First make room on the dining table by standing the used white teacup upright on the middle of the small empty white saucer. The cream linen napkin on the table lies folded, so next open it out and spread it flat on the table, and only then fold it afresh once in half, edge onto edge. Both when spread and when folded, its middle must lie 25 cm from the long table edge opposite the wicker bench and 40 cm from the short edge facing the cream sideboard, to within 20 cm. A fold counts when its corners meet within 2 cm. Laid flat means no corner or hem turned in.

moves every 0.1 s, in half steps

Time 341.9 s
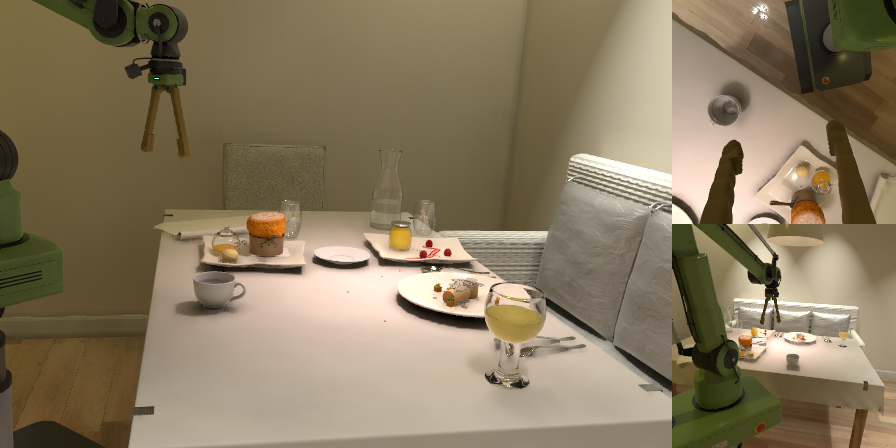C513 R412551617500600500416500555096e279438624

R498498499
R503502493500504500500
R513506484500512500500
R524514476500520500500
R534520468500526500500
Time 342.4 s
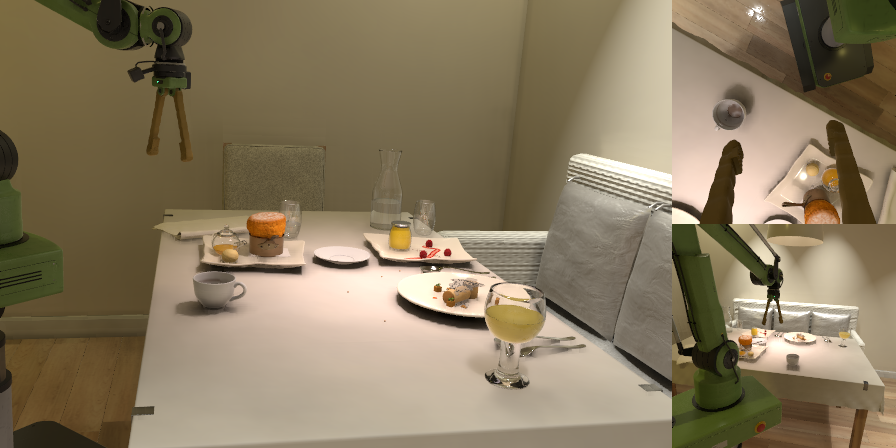C513 R416554614500600500422500563096e283438624

R536526465500530500500
R536530465500530500500
R536534465500530500500
R535538466500532500500
R532540470500532500500
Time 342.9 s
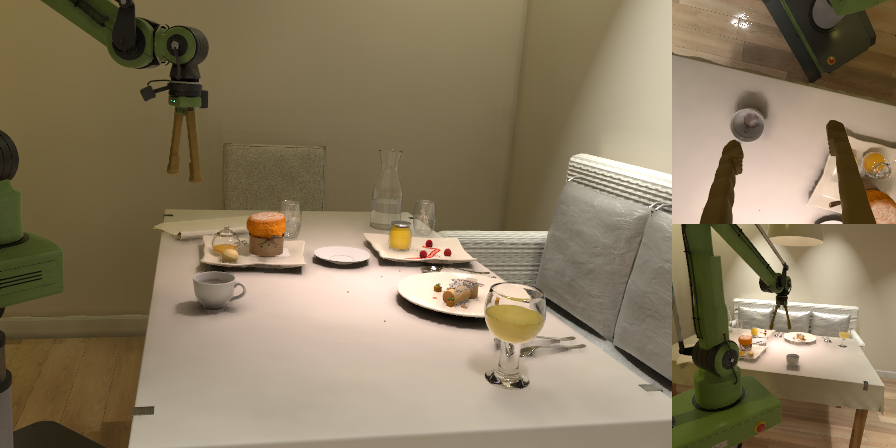C513 R425563606500600500443500582096e299436623

R530540473500530500500
R527544473498530499500
R525548472498532499500
R527550473500532500500
R530548473500530500500
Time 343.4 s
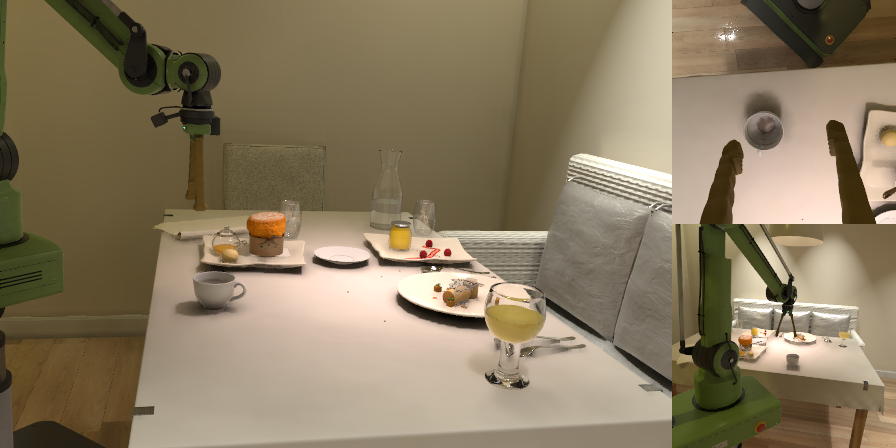C513 R433575599500600500469500595096e316436620

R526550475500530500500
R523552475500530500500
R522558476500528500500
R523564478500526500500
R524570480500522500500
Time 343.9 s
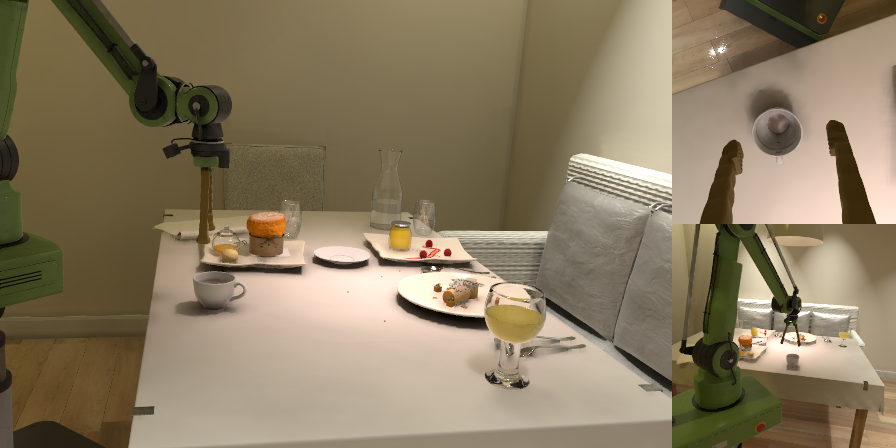C513 R439591594500600500494500600096e334439615

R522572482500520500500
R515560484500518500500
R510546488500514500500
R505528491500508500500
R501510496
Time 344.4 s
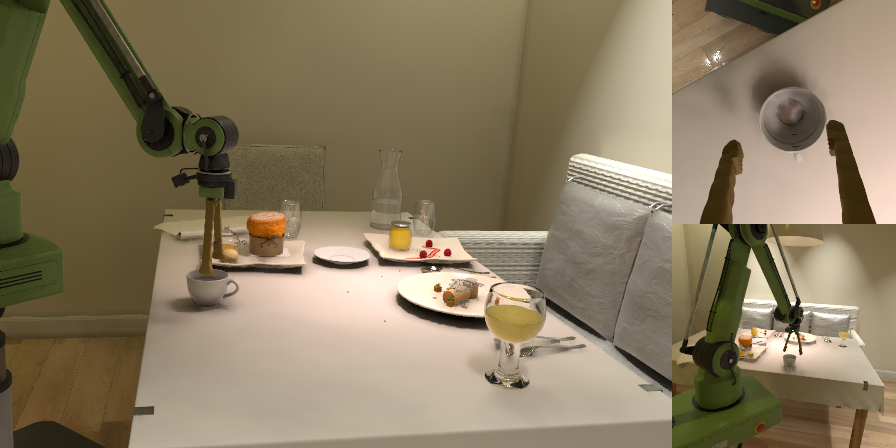C513 R443604591500600500506500600096e349444611

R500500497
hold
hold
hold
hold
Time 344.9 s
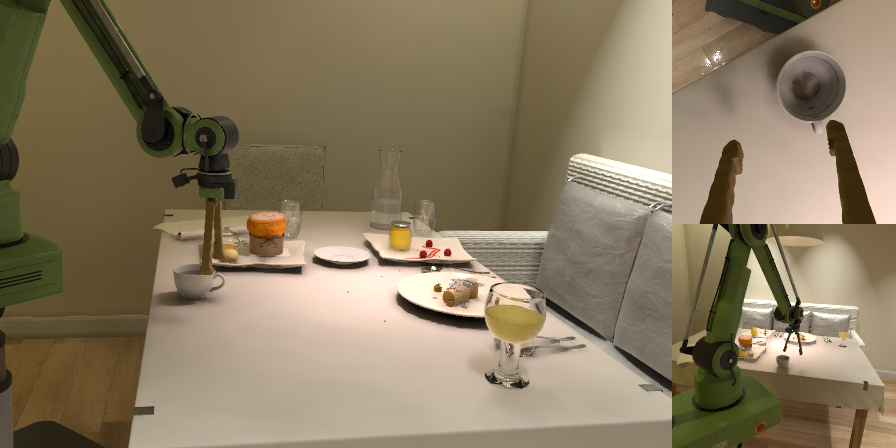C513 R443604591500600500506500600096e349444611

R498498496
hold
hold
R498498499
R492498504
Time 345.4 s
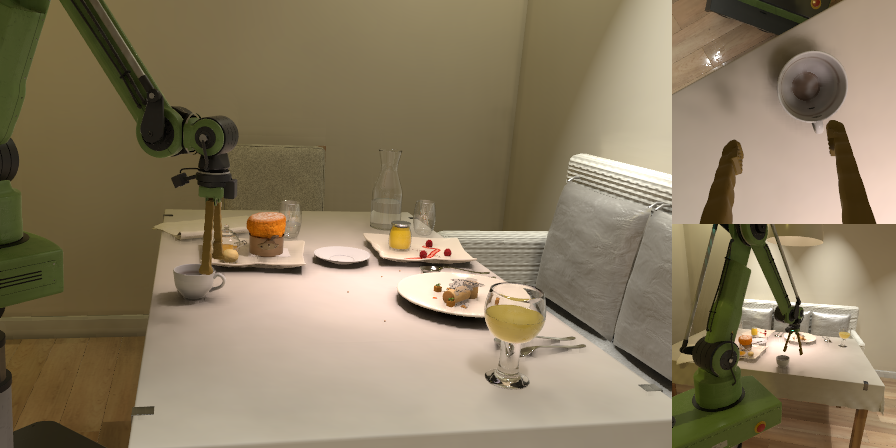C513 R443604591500600500506500600096e349444611

R484500513
R477500522500498500500
R472500529
R468500530500498500500
R466504529500498500500
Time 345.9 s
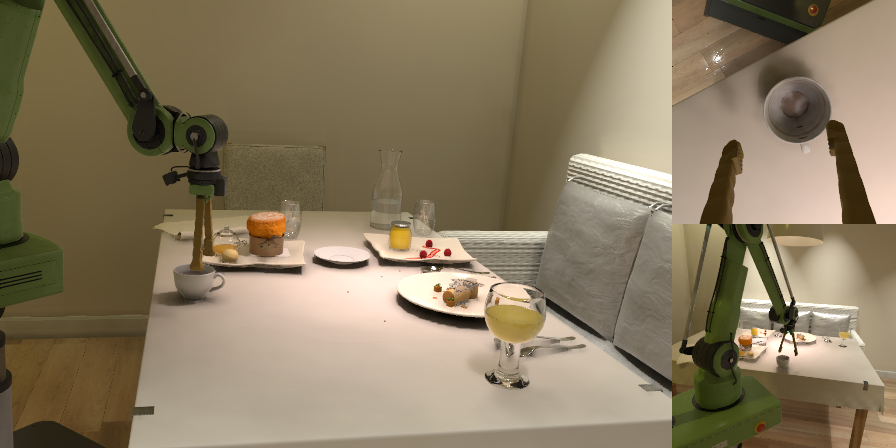C513 R436604598500600500504500600096e345442613

R467510528500498500500
R470514525500496500500
R479516516
R489514507
R497510500
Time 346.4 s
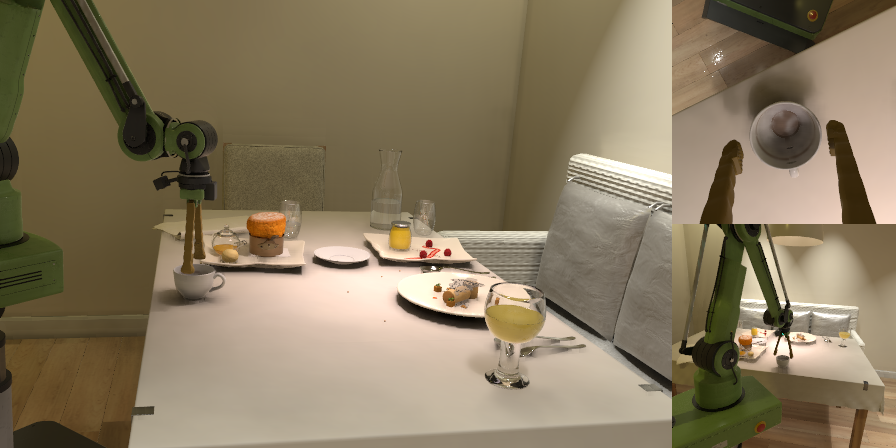C513 R431608603500600499502501600096e344442615

hold
hold
hold
R498508499
R498518499
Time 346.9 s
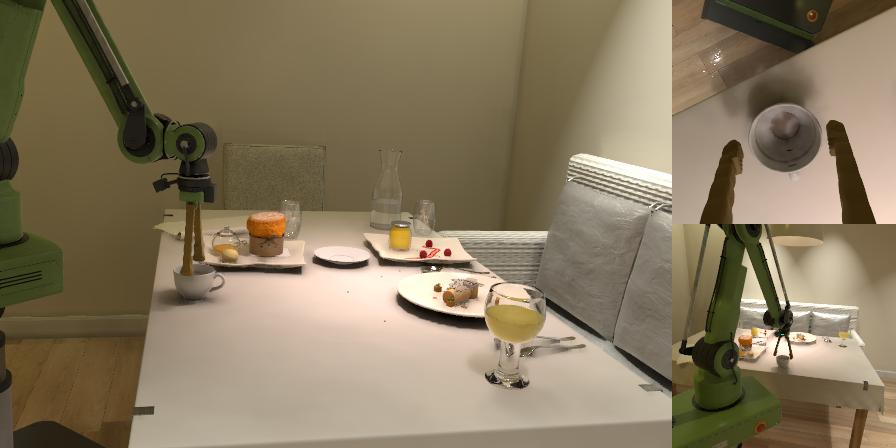C513 R431609603500600499502501600096e345442615

R500522497
R500522497
R500520497
R500520497
R498512499
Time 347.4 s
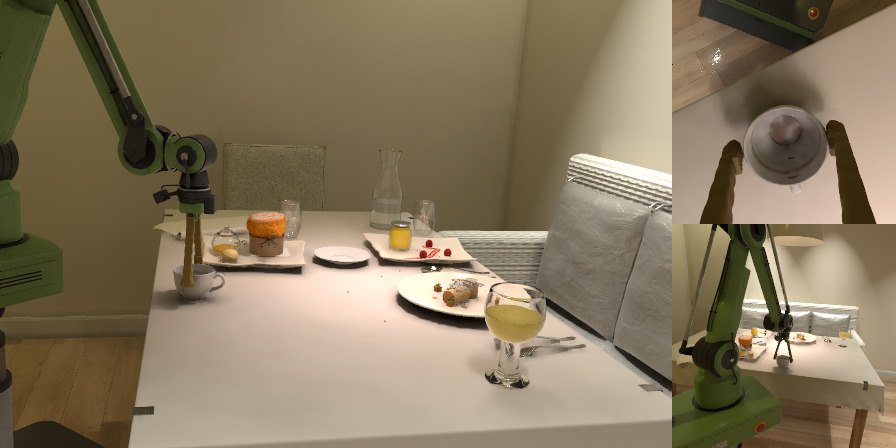C513 R431615602500600499502501600096e352445613

hold
hold
hold
R500500497502500501483
hold
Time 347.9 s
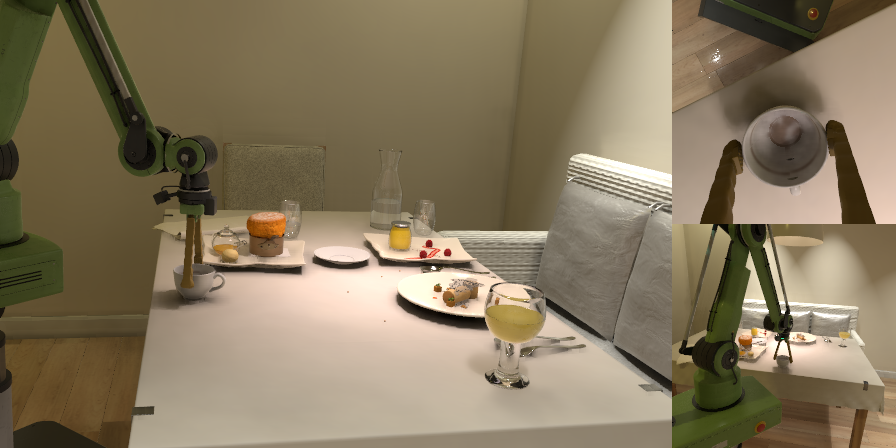C513 R431615603500600500502500600092e352445613

hold
hold
hold
hold
hold
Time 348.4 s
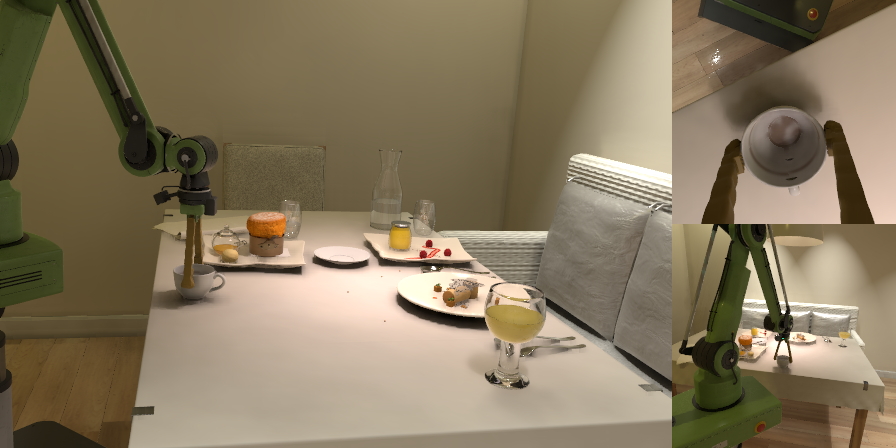C513 R431615603500600500502500600091e352445613

hold
R500482497
R501464498
R507444501
R519436505
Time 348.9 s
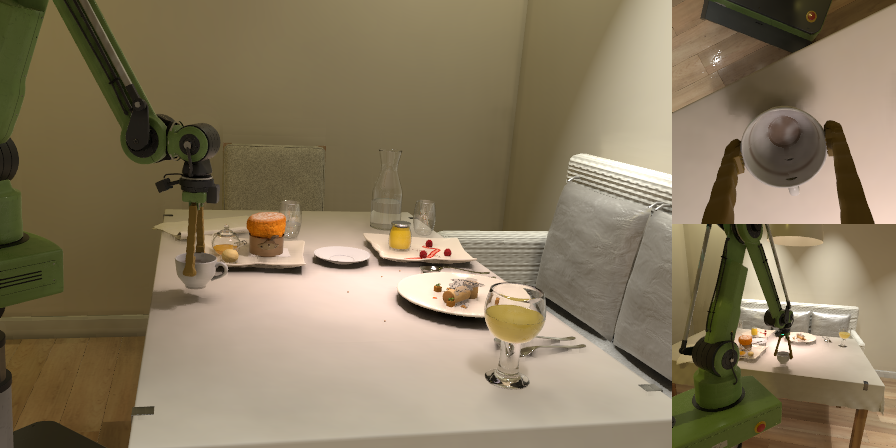C513 R432607603499600500502500600091e346443614

R537442512
R556456517
R569472523
R572480525
R575484525
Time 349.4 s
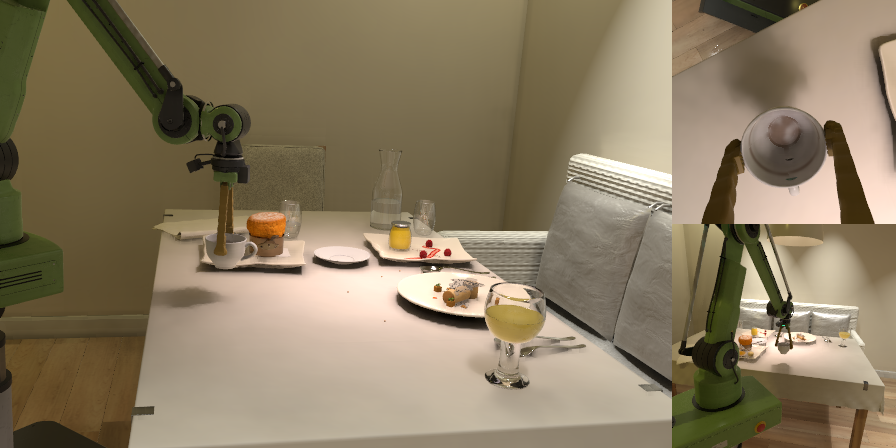C513 R448598609499600500502500600091e346442617

R574486523
R571488527
R570490531
R569494533
R569494535
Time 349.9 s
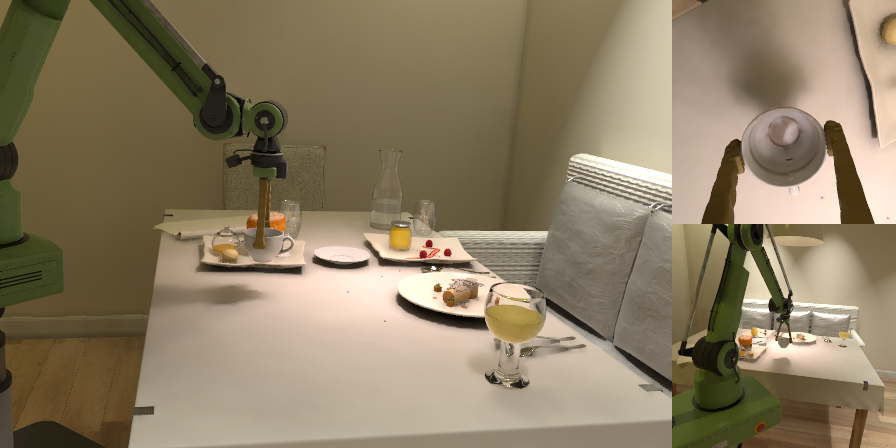C513 R467596617499600500502500600091e357447619

R565494537
R561492542
R559492548
R555494552
R555498552
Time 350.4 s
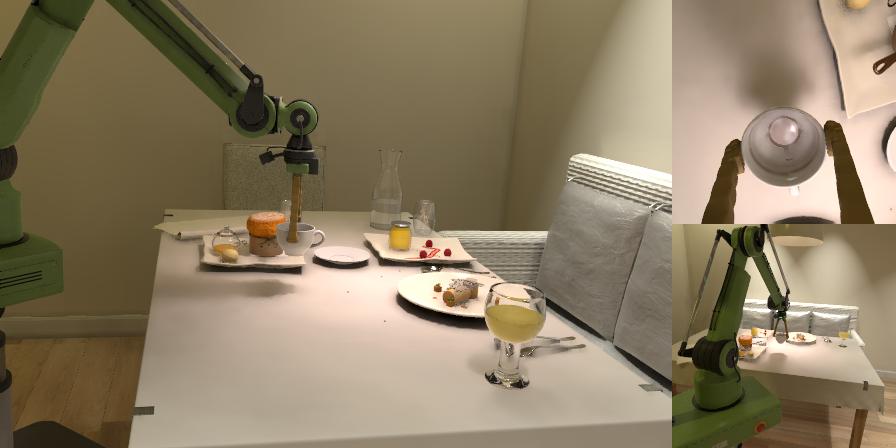C513 R483595629499600500502501600091e367452623

R555498552
R554498551
R551498554
R550496556
R549494557
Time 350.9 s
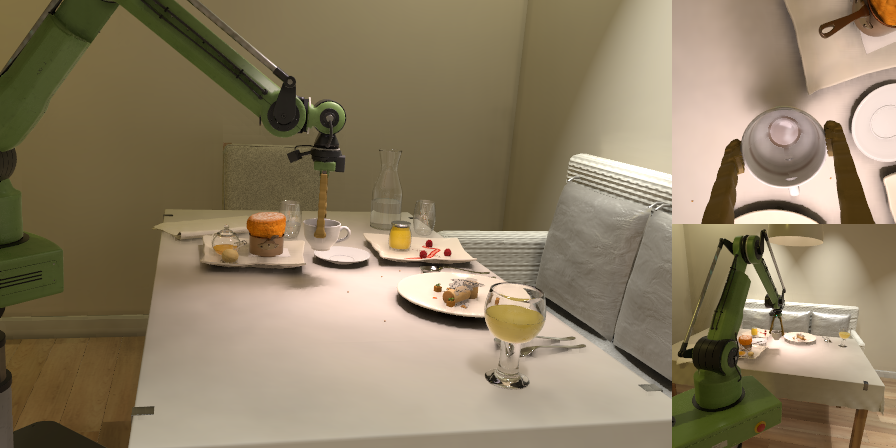C513 R498595644499600500502500600091e377458628

R546496561
R542500565
R538504567
R534504566
R524510569
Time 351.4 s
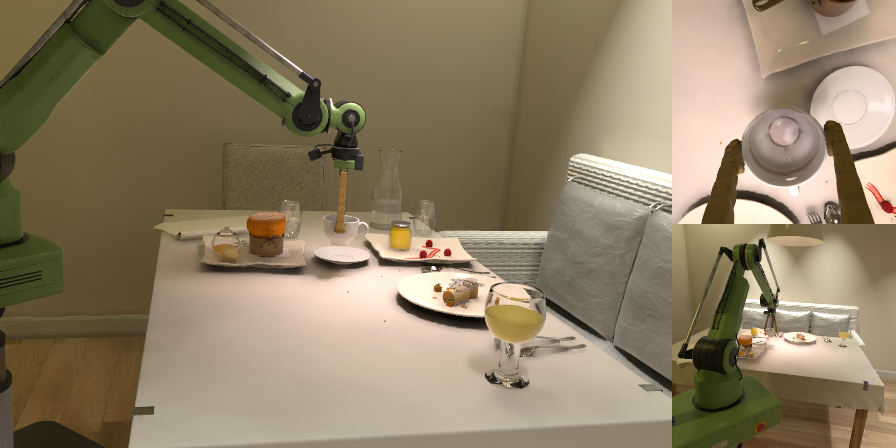C513 R508596661499600500502501600091e385465636

R513514570
R505518573
R501520572501500498500
R496520574
R495518570
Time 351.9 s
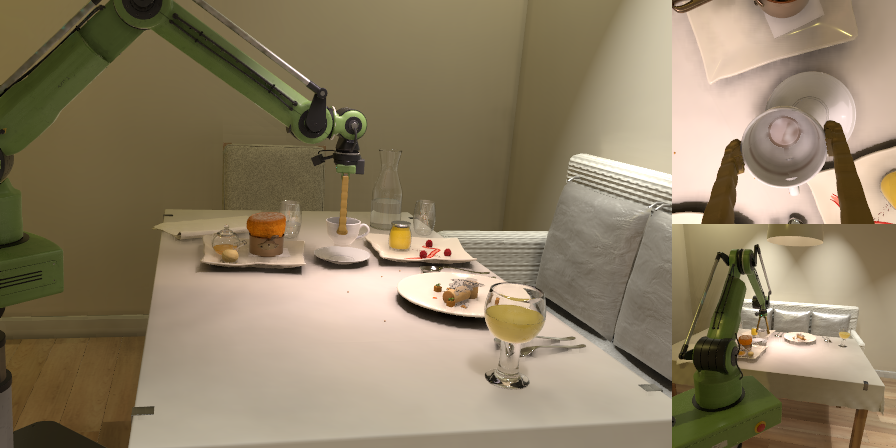C513 R509602681500600499503501600091e389470644

R495514557
R496510540
R495502519
R496498505
hold
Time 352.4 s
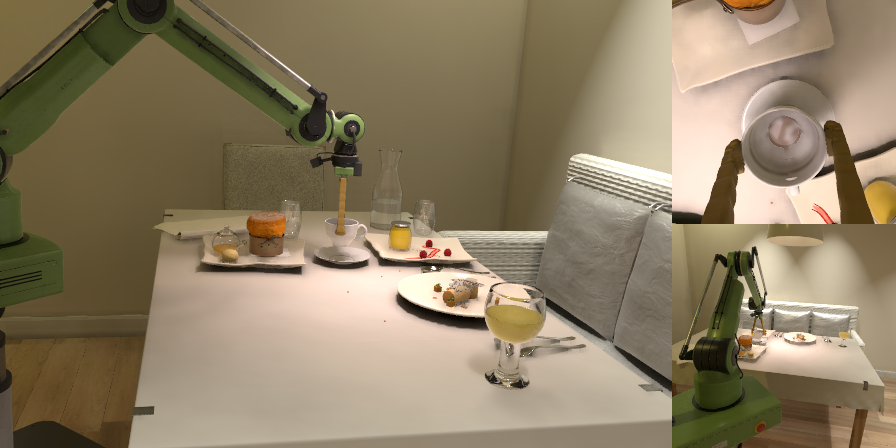C513 R508604689500600500502500600091e390472648

hold
R502510501
R503524505
R505532507
R506528505
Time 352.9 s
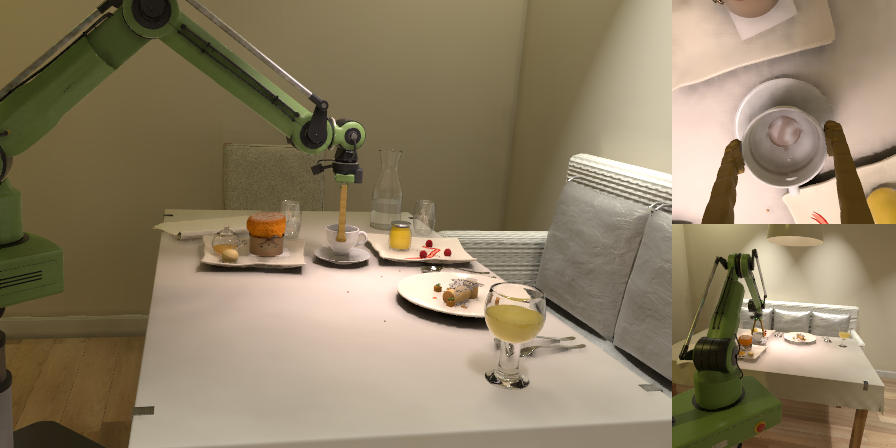C513 R509609690500600500502500600091e392475649

R504514501
hold
R498496499
hold
R498498499
R500500497
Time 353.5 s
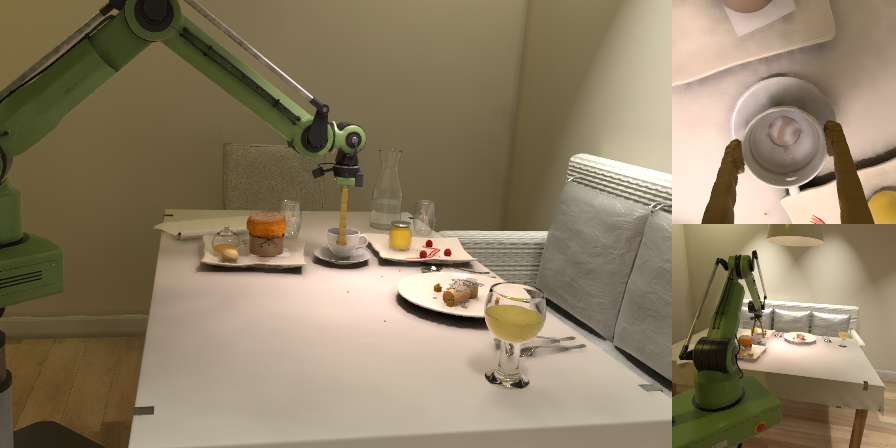C513 R510611690500600500502500600091e393476650

R500502497
R498502499
R498502499
R500502500
R500502500
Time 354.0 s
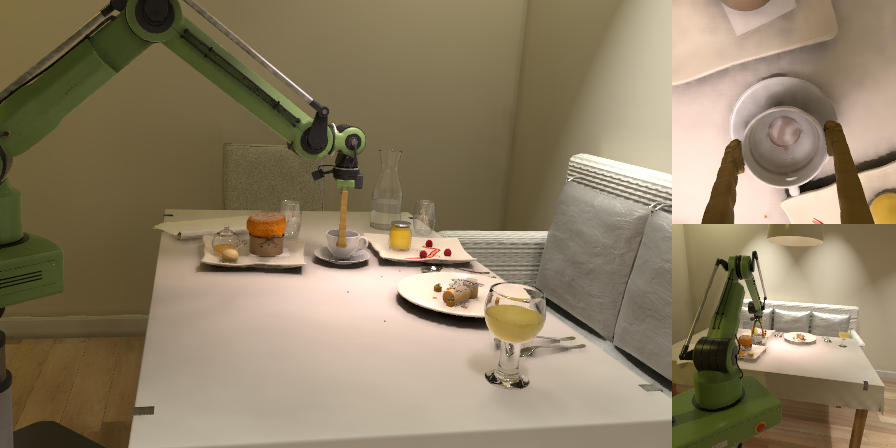C513 R510612690500600500502500600091e394477650

R498502499
R498502499
R498502499
R498502499
R498504499
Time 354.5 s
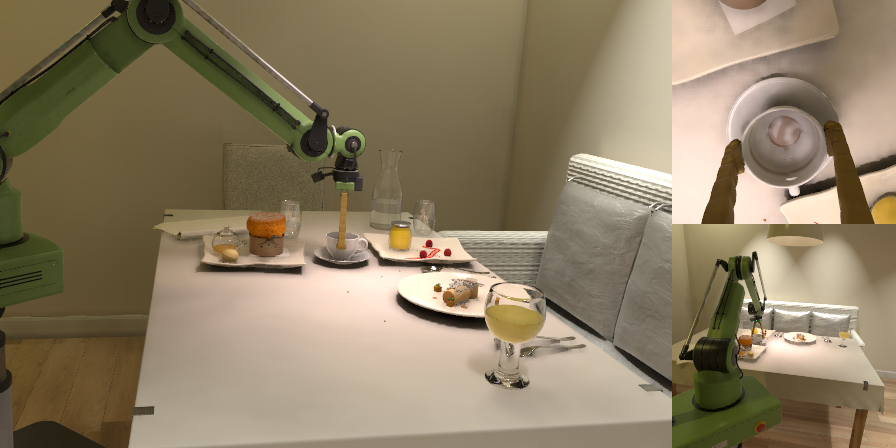C513 R510614690500600500502500600091e394477650

R498498499
hold
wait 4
R500498497500500500514
hold
hold
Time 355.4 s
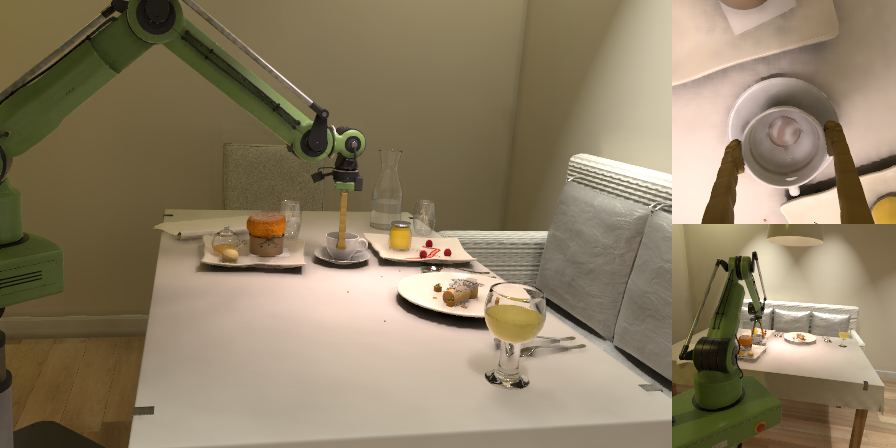C513 R510614690500600500502500600093e394477650

hold
hold
hold
R500490500
R500480500
R498470499
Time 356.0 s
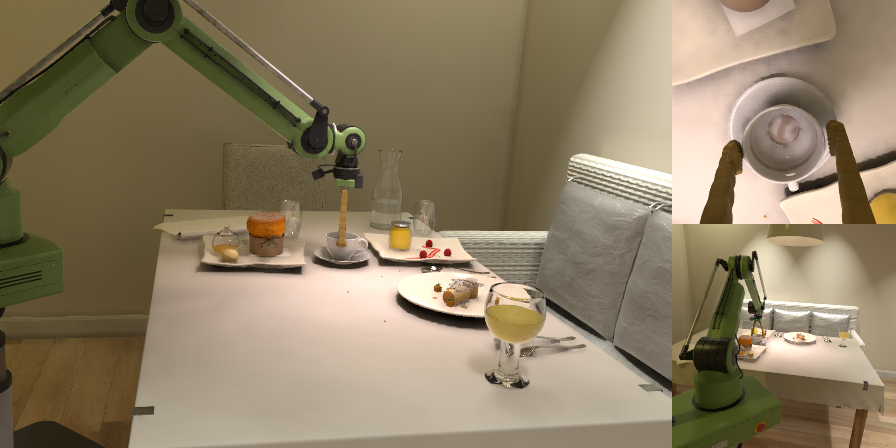C513 R510611691500600500502500600096e394477650

R497466497
R500464497
R500462497
R500464497
R498466499
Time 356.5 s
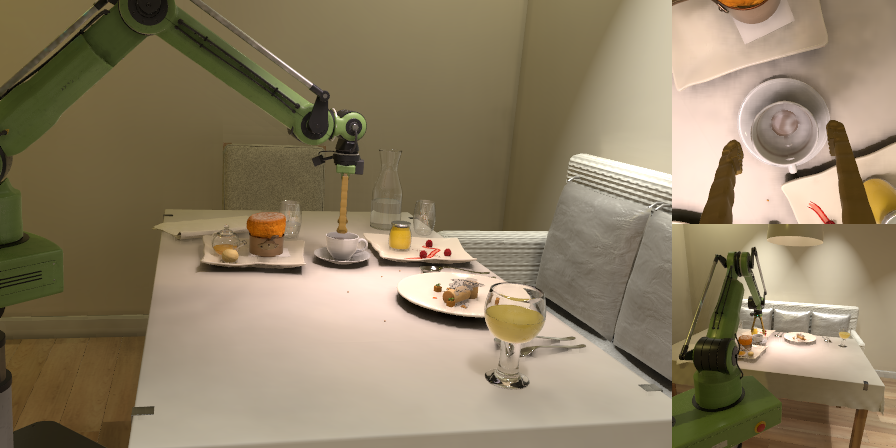C513 R510602690500600500502500600096e390473649

R501472498
R498478499
R498486499
hold
hold
R500498497
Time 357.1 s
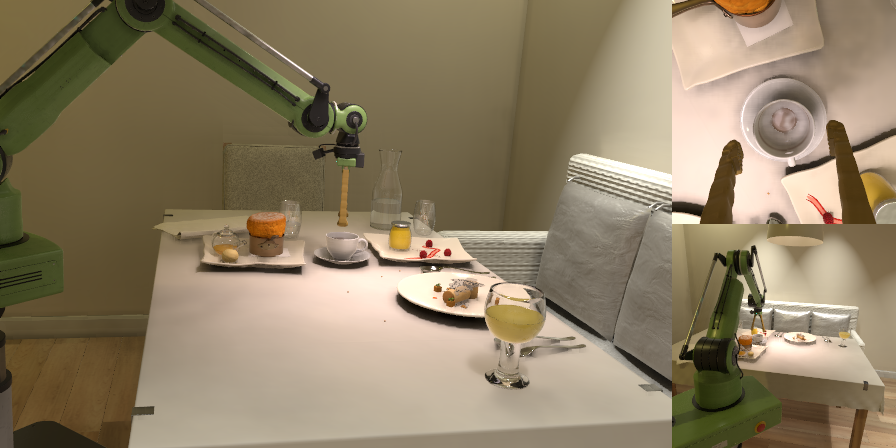C513 R510599691500600500502500600096e389471649

R498494499
R492480501500498500500
R479460506500494500495
R467440515501492498500
R457428522501490498490
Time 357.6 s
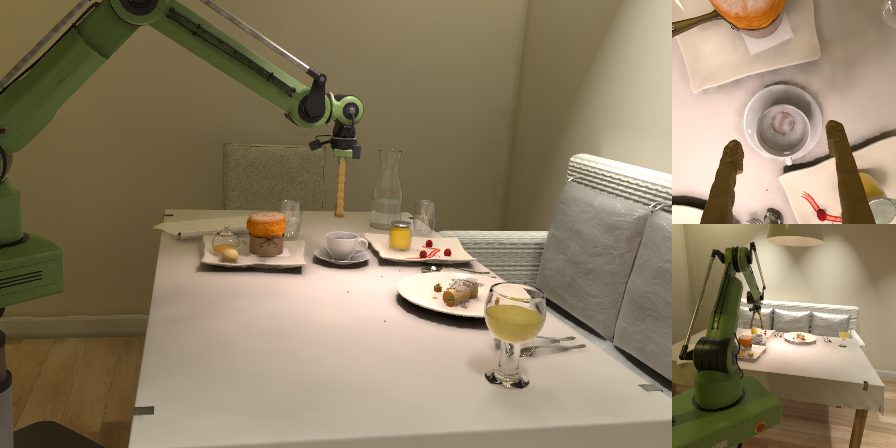C513 R506592692500600500499500600091e384467648

R445428527500488500500
R438440529500488500496
R425458532500486500500
R417474533500484500496
R414484536502484501500
